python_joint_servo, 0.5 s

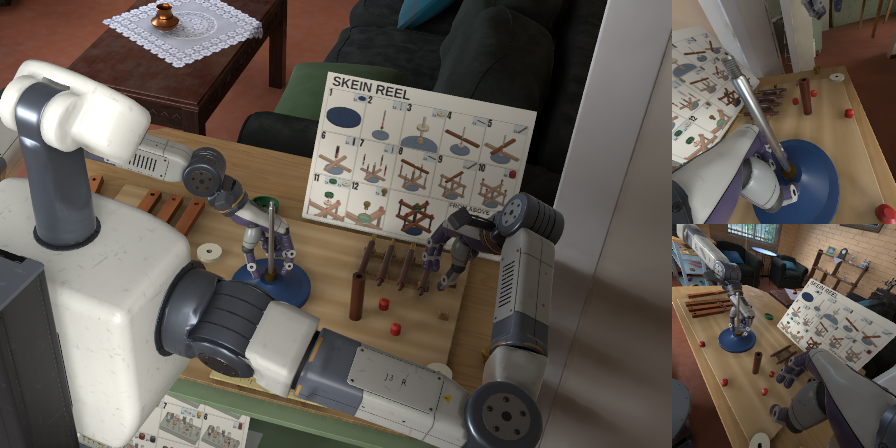R joints 22 77 -7 101 111 -78 -18, 456 -379 932, -21 27 -94, 79 62 0, 30, tips 14 24 125, 24 69 126, 7 69 125, -10 40 66, -22 39 59. L joints 81 26 -102 95 89 -34 20, 494 -62 775, -29 -22 -93, -61 79 0, 22, tips 15 -21 124, 15 -73 125, 7 -43 74, -10 -41 64, -22 -40 58. Torso joints 591. Base. Camera -631 -614 1928, 72 28 -64, 40 -92 6
right.servo_j([0.375, 1.336, -0.130, 1.756, 1.938, -1.370, -0.306])
right.gripper.move(0.030)
right.move_thumb(0.014, 0.024, 0.125)
right.move_index(0.024, 0.069, 0.126)
right.move_middle(0.007, 0.069, 0.125)
right.move_ring(-0.010, 0.040, 0.066)
right.move_little(-0.022, 0.039, 0.059)
left.servo_j([1.406, 0.457, -1.773, 1.657, 1.552, -0.595, 0.350])
left.gripper.move(0.022)
left.move_thumb(0.015, -0.021, 0.124)
left.move_index(0.015, -0.073, 0.125)
left.move_middle(0.007, -0.043, 0.074)
left.move_ring(-0.010, -0.041, 0.064)
left.move_little(-0.022, -0.040, 0.058)
torso.move(0.591)
base.move(0.000, 0.000, 0.000)

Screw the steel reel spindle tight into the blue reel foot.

right.servo_j([0.377, 1.335, -0.131, 1.755, 1.938, -1.372, -0.305])
right.move_thumb(0.015, 0.025, 0.125)
right.move_index(0.024, 0.070, 0.125)
right.move_little(-0.021, 0.039, 0.060)
left.servo_j([1.251, 0.475, -1.649, 1.922, 0.644, -0.973, 1.554])
left.move_index(0.015, -0.072, 0.125)
left.move_ring(-0.010, -0.041, 0.066)
left.move_little(-0.022, -0.039, 0.059)
